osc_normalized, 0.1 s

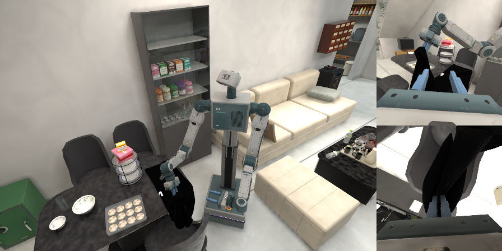R 711 -279 1050, 43 40 -81, -90 29 -34, 6. L 658 -58 1062, -16 -98 -6, -99 16 0, 50. Camera 1448 114 2162, -79 -28 -55, -28 96 -8

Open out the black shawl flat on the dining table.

[0.022, 0.077, 0.018, -0.021, 0.038, 0.068, 0.87, 0.050, 0.025, 0.077, 0.054, 0.000, 0.084, 0.09]
